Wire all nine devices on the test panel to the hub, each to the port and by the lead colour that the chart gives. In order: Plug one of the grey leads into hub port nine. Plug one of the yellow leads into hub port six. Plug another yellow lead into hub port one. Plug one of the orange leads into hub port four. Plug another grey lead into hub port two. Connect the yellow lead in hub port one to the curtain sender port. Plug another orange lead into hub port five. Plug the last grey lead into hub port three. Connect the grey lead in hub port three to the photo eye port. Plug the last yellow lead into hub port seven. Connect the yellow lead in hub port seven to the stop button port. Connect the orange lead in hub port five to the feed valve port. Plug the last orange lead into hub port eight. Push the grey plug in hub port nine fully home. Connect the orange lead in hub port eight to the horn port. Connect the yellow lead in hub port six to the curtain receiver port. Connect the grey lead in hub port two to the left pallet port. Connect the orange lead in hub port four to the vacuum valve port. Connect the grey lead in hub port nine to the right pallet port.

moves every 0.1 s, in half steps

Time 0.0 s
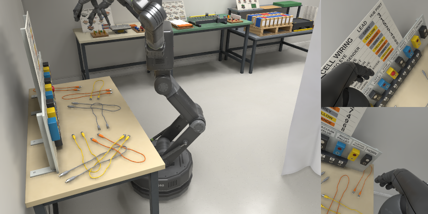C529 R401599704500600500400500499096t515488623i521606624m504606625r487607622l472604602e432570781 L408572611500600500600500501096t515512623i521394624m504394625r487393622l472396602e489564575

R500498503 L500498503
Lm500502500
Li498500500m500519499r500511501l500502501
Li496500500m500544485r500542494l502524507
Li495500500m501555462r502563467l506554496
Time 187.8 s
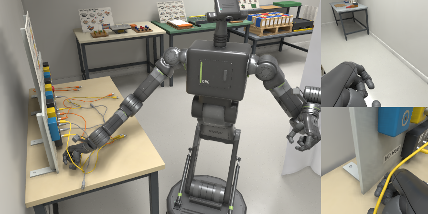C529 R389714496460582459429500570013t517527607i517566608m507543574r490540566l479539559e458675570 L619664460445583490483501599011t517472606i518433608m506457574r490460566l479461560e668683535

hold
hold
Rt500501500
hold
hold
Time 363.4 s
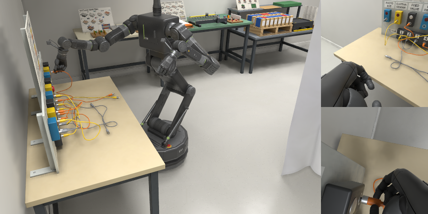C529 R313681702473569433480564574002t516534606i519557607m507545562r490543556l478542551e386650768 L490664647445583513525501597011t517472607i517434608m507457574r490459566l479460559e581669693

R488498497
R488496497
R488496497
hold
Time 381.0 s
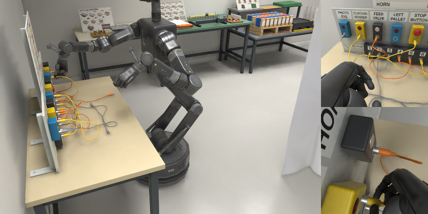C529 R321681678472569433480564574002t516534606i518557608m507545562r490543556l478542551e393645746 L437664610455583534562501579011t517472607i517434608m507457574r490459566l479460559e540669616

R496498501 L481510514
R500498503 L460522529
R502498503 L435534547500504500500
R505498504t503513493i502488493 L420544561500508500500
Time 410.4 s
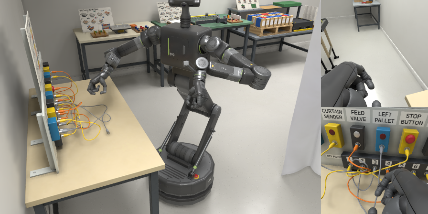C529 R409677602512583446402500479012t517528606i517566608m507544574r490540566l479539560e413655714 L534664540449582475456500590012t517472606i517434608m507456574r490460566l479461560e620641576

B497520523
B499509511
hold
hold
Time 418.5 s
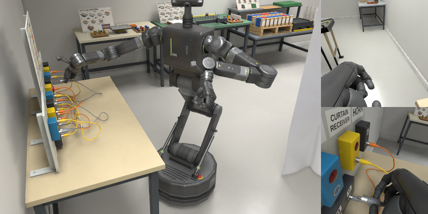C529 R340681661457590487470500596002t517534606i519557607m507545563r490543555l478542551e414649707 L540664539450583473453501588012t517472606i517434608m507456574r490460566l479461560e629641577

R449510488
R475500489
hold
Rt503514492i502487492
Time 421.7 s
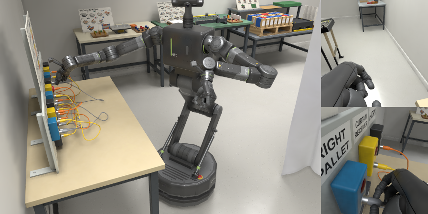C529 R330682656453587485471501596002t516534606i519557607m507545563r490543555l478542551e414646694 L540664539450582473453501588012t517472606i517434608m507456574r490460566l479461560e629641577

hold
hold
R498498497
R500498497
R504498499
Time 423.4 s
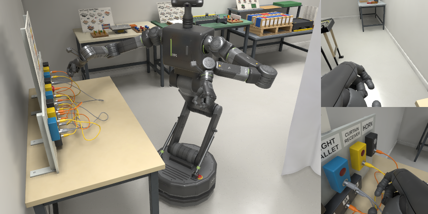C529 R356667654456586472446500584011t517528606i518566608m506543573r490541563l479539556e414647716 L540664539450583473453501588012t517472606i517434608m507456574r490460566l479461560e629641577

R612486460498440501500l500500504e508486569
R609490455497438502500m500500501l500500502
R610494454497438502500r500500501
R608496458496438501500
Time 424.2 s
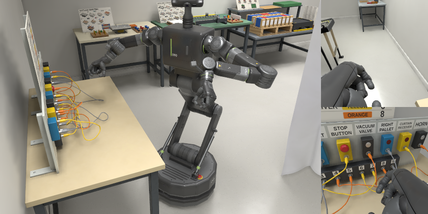C529 R401664639487583446403500523026t516519607i516575608m506543574r490540566l478539559e417642735 L540664539450583473453501588012t517472606i517434608m507456574r490460566l479461560e629641577

R561490502t499496500e500492503
R532494504
hold
R500500500
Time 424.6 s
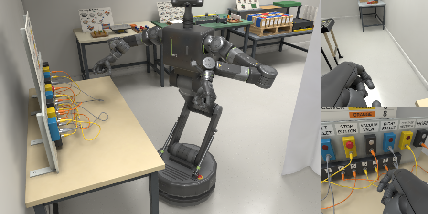C529 R407663640488583445402500521029t515516607i516577608m506543574r490540566l478539559e417642735 L540664539450583473453501588012t517472606i517434608m507456574r490460566l479461560e629641577

hold
hold
hold
hold
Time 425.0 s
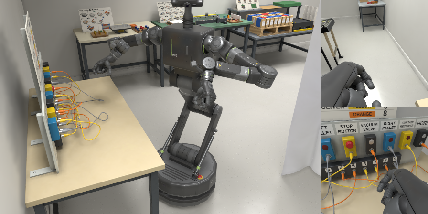C529 R407663640488583445402500521029t515516607i516577608m506543574r490540566l478539559e417641735 L540664539450583473453501588012t517472606i517434608m507456574r490460566l479461560e629641577

hold
hold
hold
hold
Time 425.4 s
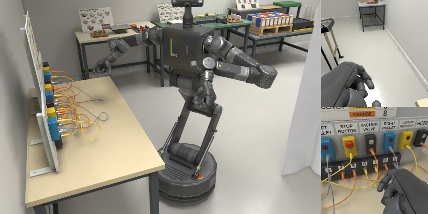C529 R407663640488583445402500521029t515516607i516577608m506543574r490540566l478539559e417641735 L540664539450583473453501588012t517472606i517434608m507456574r490460566l479461560e629641577

done
